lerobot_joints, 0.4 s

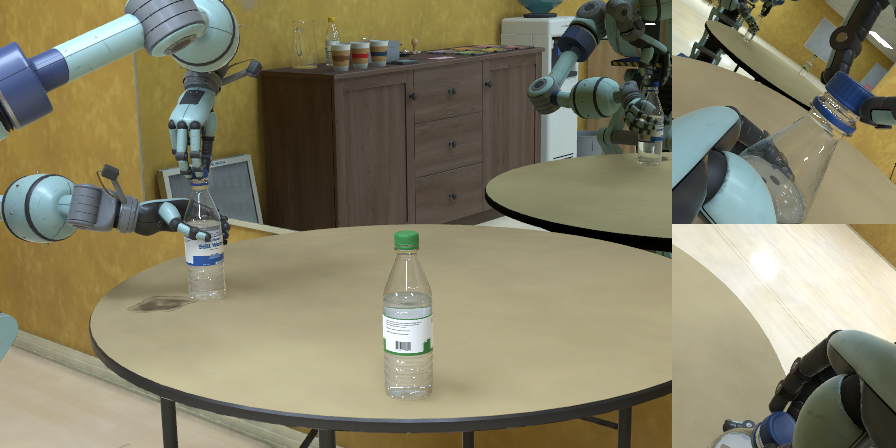R joints 117 25 -124 78 130 -111 -162, 507 -220 968, -1 0 -100, -91 -42 1, 25, tips 15 26 124, 23 65 125, 6 66 126, -10 43 56. L joints 52 6 -82 97 -13 -52 144, 515 -241 862, 21 -92 -34, -98 -22 -4, 37, tips 15 -20 123, 21 -71 125, 4 -72 125, -12 -78 121. Torso joints 313. Camera -678 -1660 1294, 71 67 -22, 68 -73 -3
{"right_j1.pos": 116.9, "right_j2.pos": 24.9, "right_j3.pos": -123.6, "right_j4.pos": 78.5, "right_j5.pos": 129.7, "right_j6.pos": -111.0, "right_j7.pos": -161.8, "right_grip.pos": 26, "right_thumb_x.pos": 14.7, "right_thumb_y.pos": 26.0, "right_thumb_z.pos": 123.8, "right_index_x.pos": 23.4, "right_index_y.pos": 64.5, "right_index_z.pos": 125.2, "right_middle_x.pos": 6.0, "right_middle_y.pos": 66.5, "right_middle_z.pos": 125.5, "right_ring_x.pos": -10.2, "right_ring_y.pos": 43.3, "right_ring_z.pos": 55.6, "left_j1.pos": 51.7, "left_j2.pos": 5.6, "left_j3.pos": -81.5, "left_j4.pos": 97.5, "left_j5.pos": -13.3, "left_j6.pos": -52.3, "left_j7.pos": 144.1, "left_grip.pos": 38, "left_thumb_x.pos": 15.4, "left_thumb_y.pos": -19.8, "left_thumb_z.pos": 123.3, "left_index_x.pos": 21.3, "left_index_y.pos": -70.6, "left_index_z.pos": 124.6, "left_middle_x.pos": 3.8, "left_middle_y.pos": -72.1, "left_middle_z.pos": 124.6, "left_ring_x.pos": -12.3, "left_ring_y.pos": -78.4, "left_ring_z.pos": 121.1, "t1.pos": 312.7}

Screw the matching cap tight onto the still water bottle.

{"right_j1.pos": 116.2, "right_j2.pos": 24.3, "right_j3.pos": -123.5, "right_j4.pos": 77.0, "right_j5.pos": 129.3, "right_j6.pos": -111.2, "right_j7.pos": -162.4, "right_grip.pos": 9, "right_thumb_x.pos": 15.1, "right_thumb_y.pos": 36.3, "right_thumb_z.pos": 121.6, "right_index_x.pos": 22.6, "right_index_y.pos": 60.3, "right_index_z.pos": 124.1, "right_middle_x.pos": 6.0, "right_middle_y.pos": 61.3, "right_middle_z.pos": 124.0, "right_ring_x.pos": -10.2, "right_ring_y.pos": 43.4, "right_ring_z.pos": 55.6, "left_j1.pos": 51.6, "left_j2.pos": 5.6, "left_j3.pos": -81.6, "left_j4.pos": 97.1, "left_j5.pos": -13.9, "left_j6.pos": -51.9, "left_j7.pos": 144.2, "left_grip.pos": 23, "left_thumb_x.pos": 12.8, "left_thumb_y.pos": -44.1, "left_thumb_z.pos": 118.2, "left_index_x.pos": 20.0, "left_index_y.pos": -55.4, "left_index_z.pos": 121.3, "left_middle_x.pos": 4.1, "left_middle_y.pos": -62.2, "left_middle_z.pos": 121.0, "left_ring_x.pos": -12.7, "left_ring_y.pos": -73.9, "left_ring_z.pos": 120.1, "t1.pos": 312.6}
